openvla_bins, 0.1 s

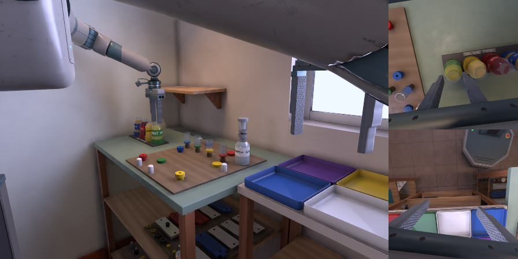R 245 11 456, 2 97 23, -43 -20 88, 128. L -198 -49 1298, 3 97 23, -61 -17 77, 50. Base. Camera 374, -3 -97 -23

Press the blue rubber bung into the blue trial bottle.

128 128 128 128 128 128 255 132 121 119 128 128 128 100 128 128 128
